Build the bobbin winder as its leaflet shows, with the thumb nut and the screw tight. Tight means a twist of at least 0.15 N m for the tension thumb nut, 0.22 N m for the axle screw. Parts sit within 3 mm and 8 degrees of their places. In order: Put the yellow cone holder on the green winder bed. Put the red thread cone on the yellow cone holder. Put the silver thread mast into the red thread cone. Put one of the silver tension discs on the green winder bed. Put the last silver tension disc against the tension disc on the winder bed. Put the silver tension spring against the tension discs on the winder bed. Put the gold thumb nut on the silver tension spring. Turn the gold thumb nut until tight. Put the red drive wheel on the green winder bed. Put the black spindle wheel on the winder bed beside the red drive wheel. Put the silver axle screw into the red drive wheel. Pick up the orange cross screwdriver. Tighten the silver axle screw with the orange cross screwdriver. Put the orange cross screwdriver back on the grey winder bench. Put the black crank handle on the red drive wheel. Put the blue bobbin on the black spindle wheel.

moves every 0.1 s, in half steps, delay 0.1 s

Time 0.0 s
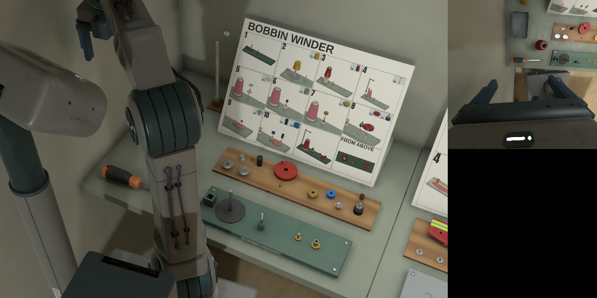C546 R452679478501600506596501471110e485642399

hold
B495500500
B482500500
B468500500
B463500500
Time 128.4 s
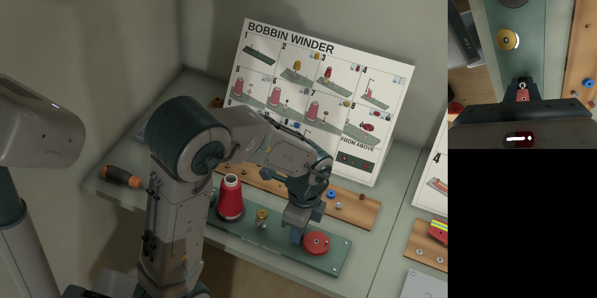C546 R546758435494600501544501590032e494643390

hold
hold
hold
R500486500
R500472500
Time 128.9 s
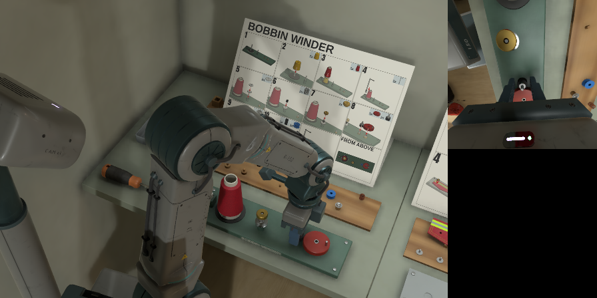C546 R545758436494600502544501590032e493643390

R504456502
R510450508
R531456527500504500500
R553468549500508500500
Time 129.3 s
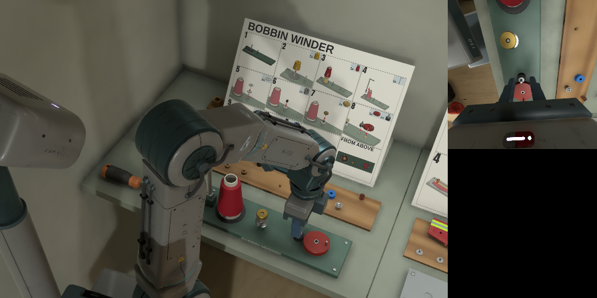C546 R547749437494600502544501590032e491642387

R574484568500512500500
R585494578500514500500
R580510574500514500500
R569522562500510500500
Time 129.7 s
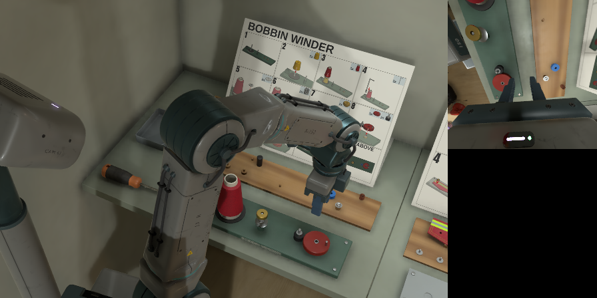C546 R562746451494600502551501586032e504646401

R544530540502506499500
R524534520
R507524507
R501512502
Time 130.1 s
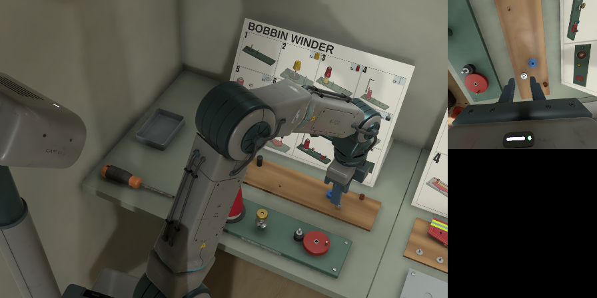C546 R570752458494600503555501584032e511650407

hold
hold
hold
R503510501499502498496
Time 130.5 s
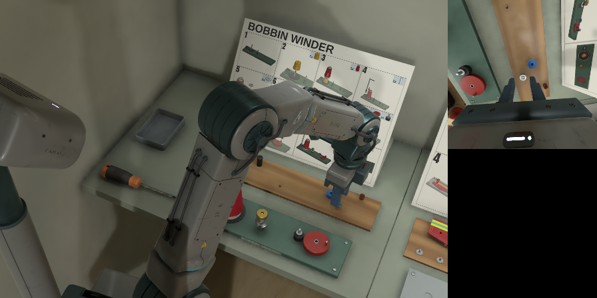C546 R570753458494600503555501584032e511650407

R504522499
R504530502498500501500
R503528501
R501520502500500500500
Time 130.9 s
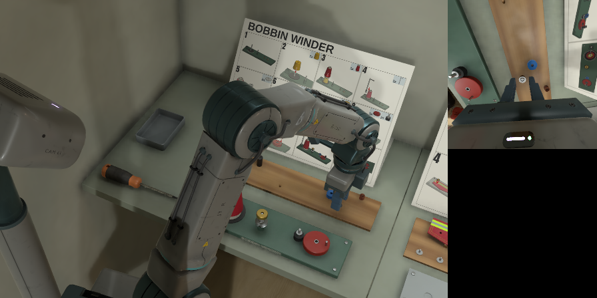C546 R571758459494600502555502584028e513651410

hold
R500502500
hold
hold
R500500500500500500482
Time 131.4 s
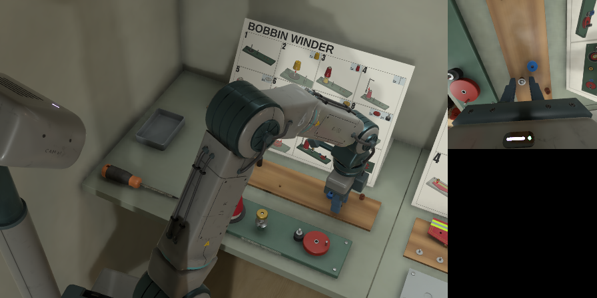C546 R571759459495600502555501583028e514652410

hold
hold
hold
R500494500
R502482499500500500494
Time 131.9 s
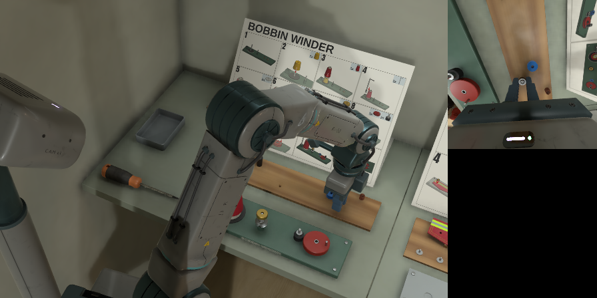C546 R571759459494600502555501583015e514651410

R498468494500498500500
R494456485500492500500
R481456465500476500500
R464466437500458500500
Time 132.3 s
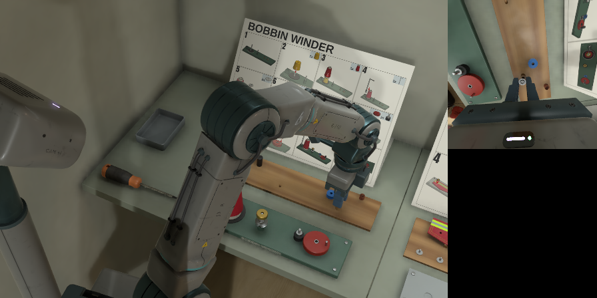C546 R570752456495600502552501586015e510649405

R451482415500444500500
R447492405500438500500
R453504414498446501500
R460514431498462501500
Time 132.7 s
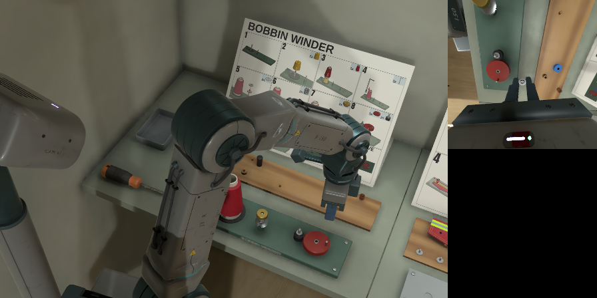C546 R560749439495600500515501599015e498643392

R471522454498478501500
R485520474
R493514490
R498508497
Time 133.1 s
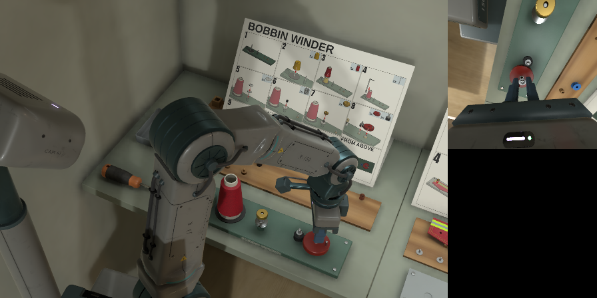C546 R554753430494600499501501600015e496643389

R500504500
hold
hold
hold
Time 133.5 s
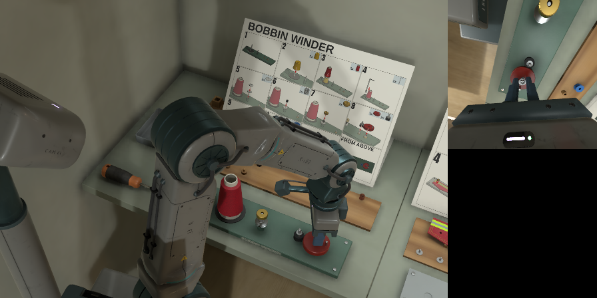C546 R554754430494600499501502600015e496643389

hold
R501500502
R501502502
R501504502
R501506502
R501506502
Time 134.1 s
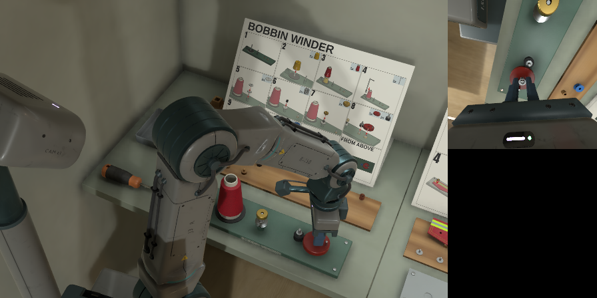C546 R555754431494600499501502600015e496643390

R500506500
R500506500
R499506498
hold
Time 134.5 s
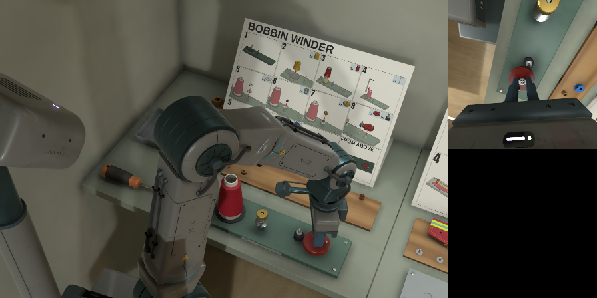C546 R554755431494600499501501600015e497643390

R500504500
hold
hold
R500500500500548500500
R500500500500598500500
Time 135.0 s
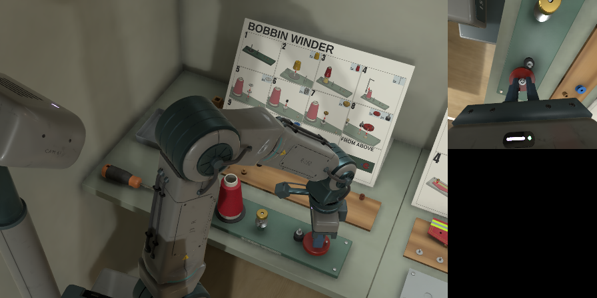C546 R554756431494600498501502600015e497643390

R501500502500622500500
R501502502500614500500
R501502502502574499500
R501502502502530499500
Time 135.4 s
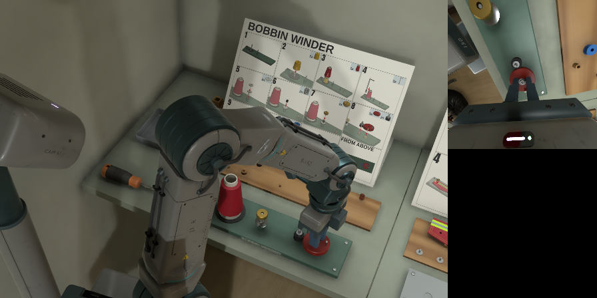C546 R557756431495600503574502567015e497643391

hold
hold
R500500500500500500500
hold
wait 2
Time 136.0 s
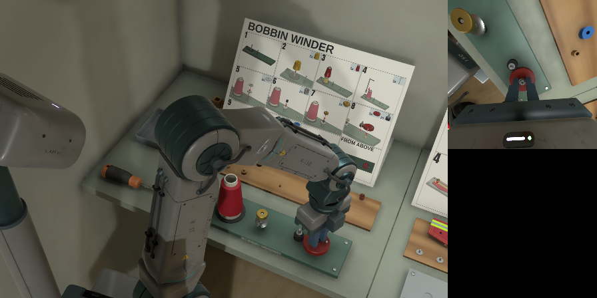C546 R557756431495600504578501563015e497643391

R500500500500500500540
R500500500500500500540
R500500500500500500530
hold
hold
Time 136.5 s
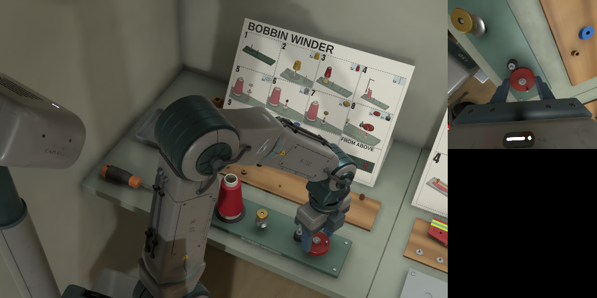C546 R557756431495600504578501563056e497643391

R501488502500498500500
R501470502
R497442502
R489418502500498500500
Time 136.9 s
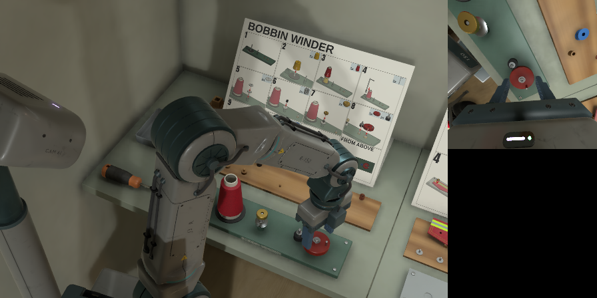C546 R557750431495600504577501563056e494643388

R473408504501496502500
R456412506501494502500
R439424506501492502500
R424438506501490502500
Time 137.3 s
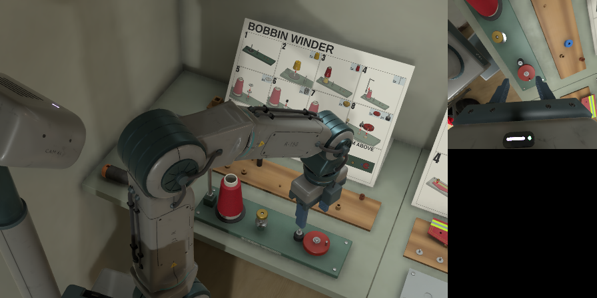C546 R548732432495600504575501566056e483642379

R407458506501488502500
R388474507501486502500
R376486510502486503500
R372494515502486503500
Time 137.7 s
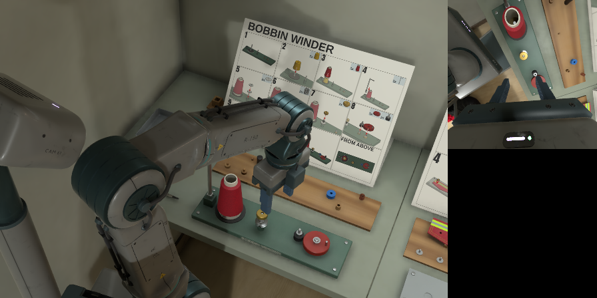C546 R526725433494600505568500573056e470644366

R371502521501486504500e458516453
R371506528501486504500
R371506535501486504500
R374504543502486503500
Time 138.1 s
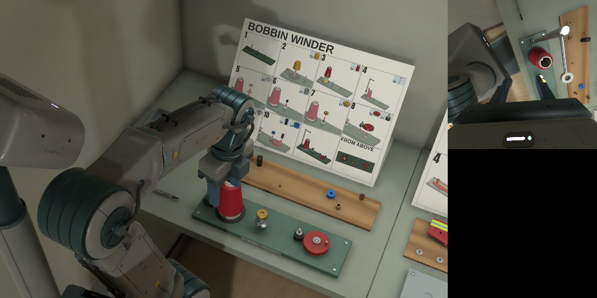C546 R500726438492600505561501579056e464647357

R378500552502486503500
R381498560502486503500
R387498568502486506500e522486543
R390500573502486506500e526482560
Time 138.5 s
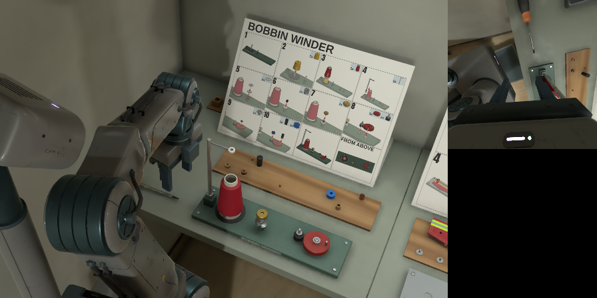C546 R475726449490599505553501585056e467645360

R395502580502486503500
R397504583502484503500
R403514581503486505500
R411528576502490506500
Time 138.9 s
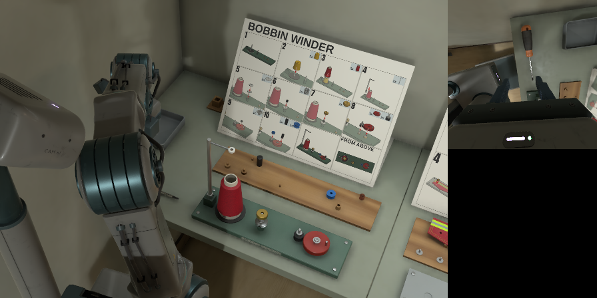C546 R454727465488599505544501590056e475642378

R425546564502492503500
R438560555
R453574542501498502500
R466582531
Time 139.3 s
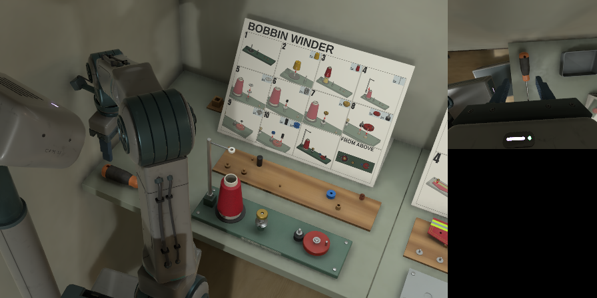C546 R441738475487599504540501592056e484644400

R480574521
R491556508
R499532503
R500514500
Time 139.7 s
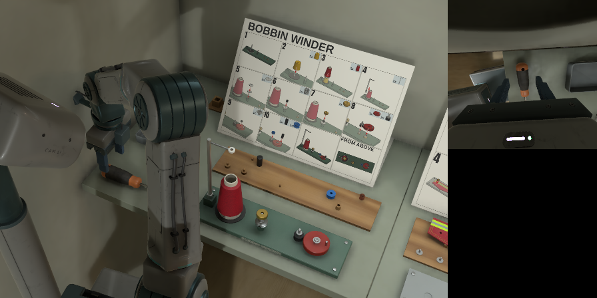C546 R438750478487599504540501592056e486647411

hold
hold
hold
R501512502501498502500
R504526502
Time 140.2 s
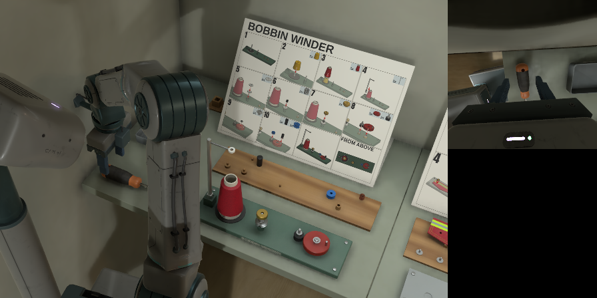C546 R438750478486599505540501592056e486647411

R503542501500498500500
R500548500500498500500
R497546499
R497534502
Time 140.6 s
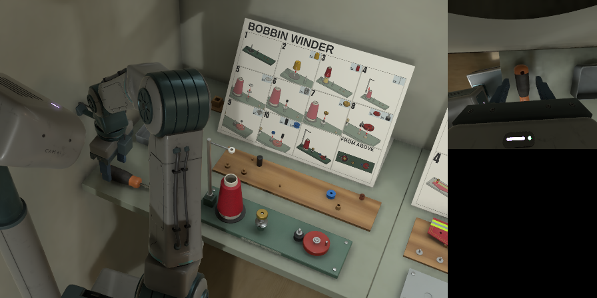C546 R438759478486599505539501592056e487649417

R498518504
R498508501
hold
hold
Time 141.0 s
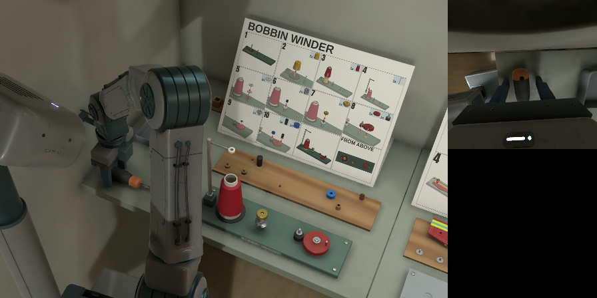C546 R438763478486599505539501592056e486650420

hold
R502498499500500500496
hold
R500500500500500500496
R500500500500500500496
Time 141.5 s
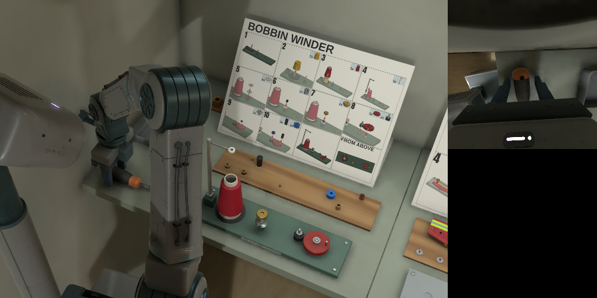C546 R438762478486599505539501592051e486650419

R500500500500500500496
R500500500500500500496
R500500500500500500496
R500500500500500500496
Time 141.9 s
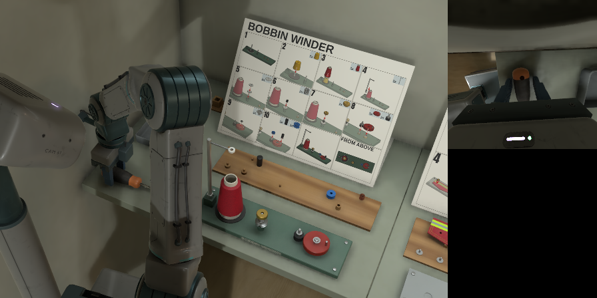C546 R438762478486599505539501592043e486650419

R500500500500500500496
R500500500500500500496
R500500500500500500496
R500500500500500500496
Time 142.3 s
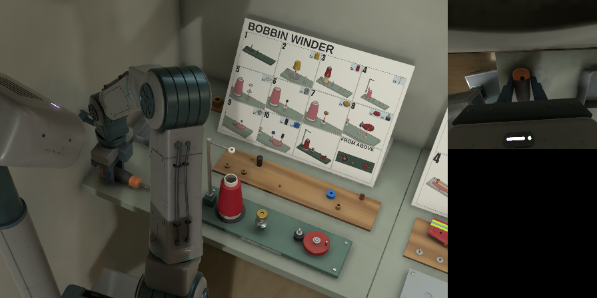C546 R438762478486599505539501592035e486650419

R500500500500500500496
hold
R500492500500500500496
R500480500
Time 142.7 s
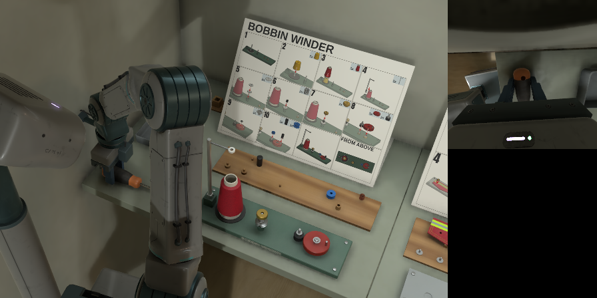C546 R438762478486599505539501592034e486650419

R503464501500500500505
R509450503
R530444511
R558452521
